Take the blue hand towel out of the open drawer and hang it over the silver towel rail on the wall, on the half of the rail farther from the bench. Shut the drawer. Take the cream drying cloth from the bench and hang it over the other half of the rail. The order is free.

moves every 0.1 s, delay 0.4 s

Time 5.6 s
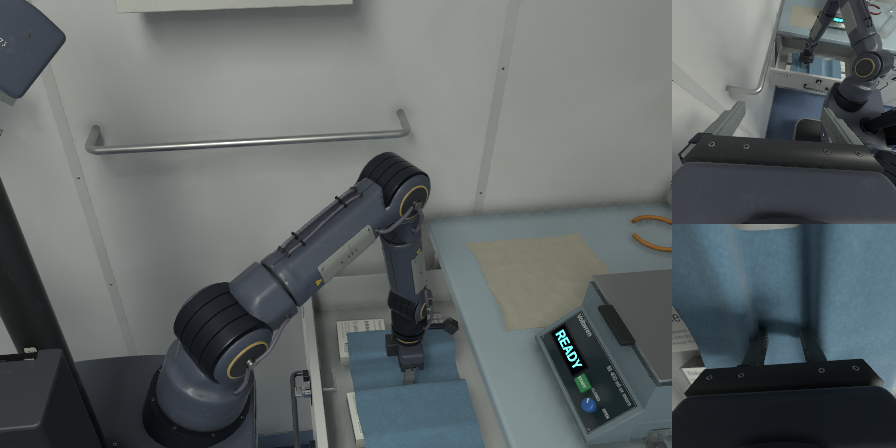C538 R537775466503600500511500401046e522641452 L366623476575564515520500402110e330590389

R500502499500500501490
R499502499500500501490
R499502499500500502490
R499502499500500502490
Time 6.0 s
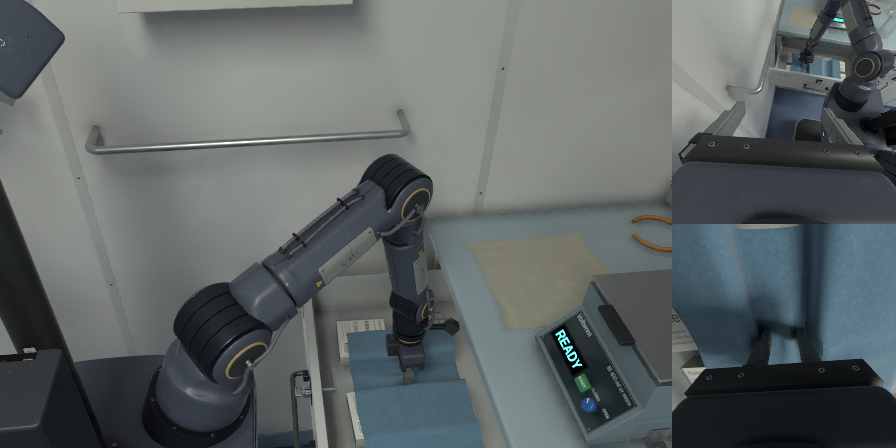C538 R537775466501600500511500401036e523641450 L366623476575564515520500402110e330590389

R499502499500500501492
R499503499500499501494
R499503499500499502500
R499502499500500502495
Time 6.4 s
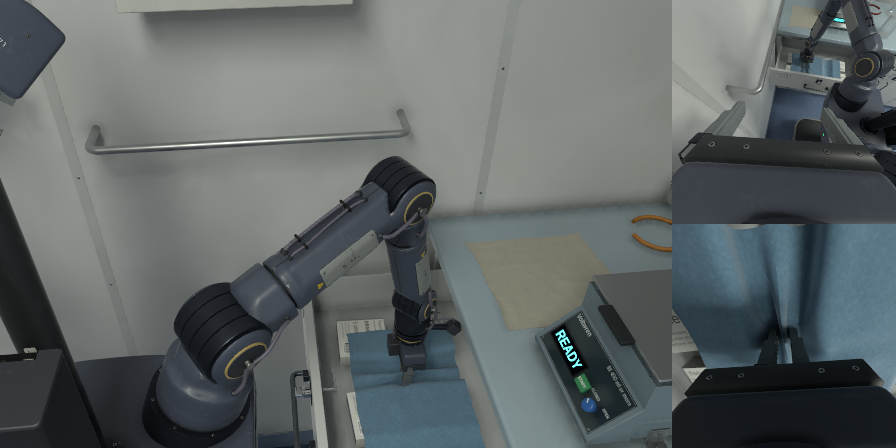C538 R537775467499600500511500401012e524641449 L366623476575564515520500402110e330590389

hold
hold
hold
hold
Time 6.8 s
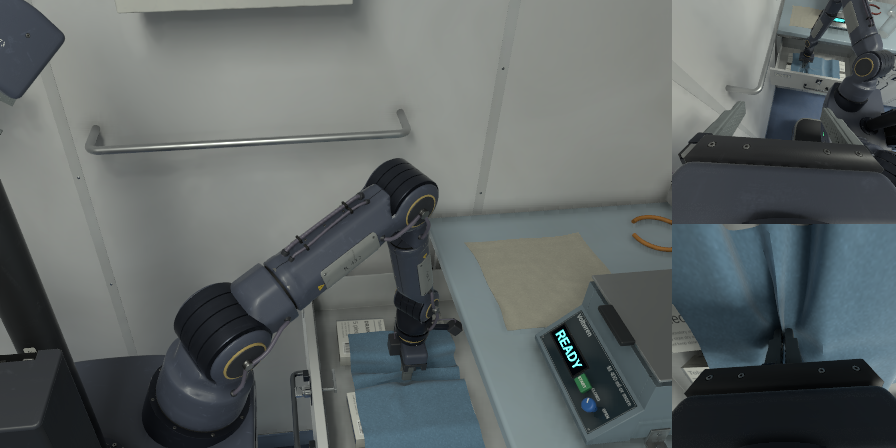C538 R537775467497600500511500401002e525642448 L366623476575564515520500402110e330590389

hold
Re497503506
Re492502512
R499503499e490502515
Re490503514
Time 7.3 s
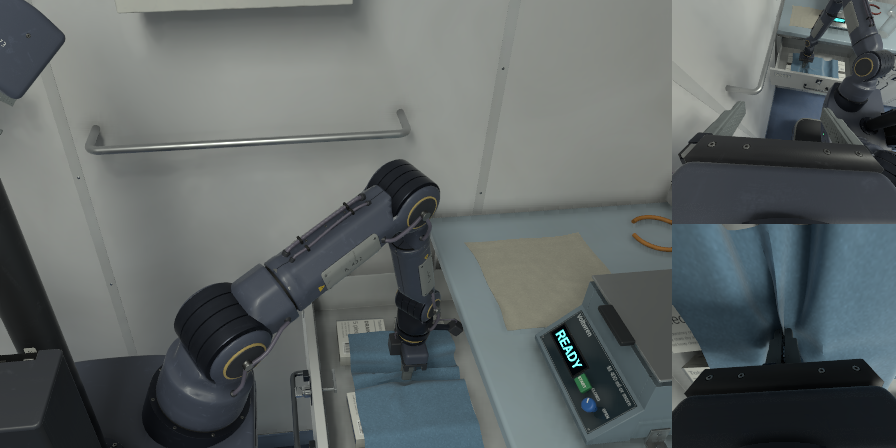C538 R537775467497600500511500401002e525642448 L366623476575564515520500402110e330590389

Re490503514
Re489504515
Re489504515
Re489505514
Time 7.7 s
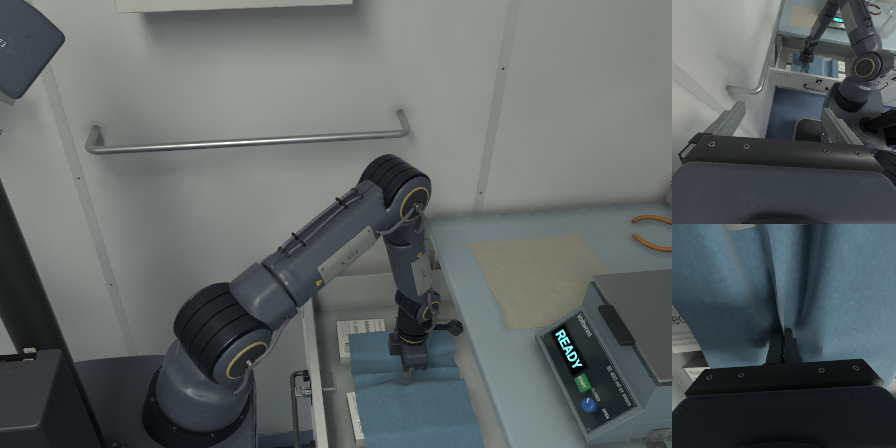C538 R537775467497600500511500401002e521642453 L366623476575564515520500402110e330590389

Re487507516
R498497499
R497486499e489489505
R497472499
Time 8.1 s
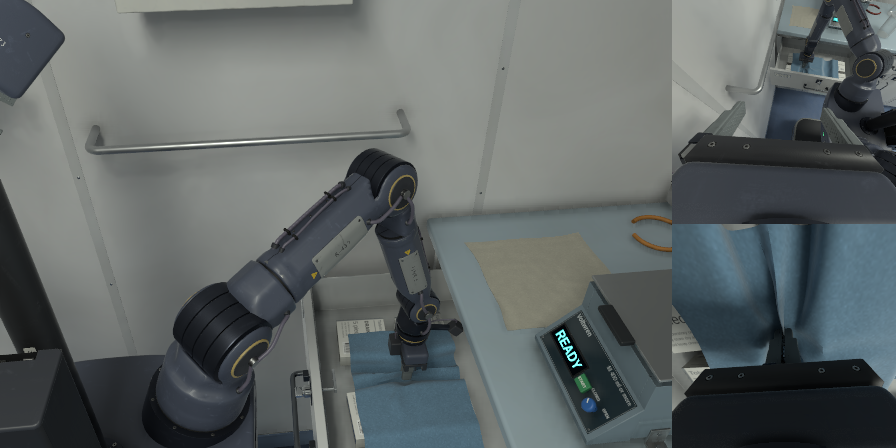C538 R537775467497600500511500401002e516642459 L366623476575564515520500402110e330589389

R496460498
R495455498
R494454500501500501500
R493455501503500501500
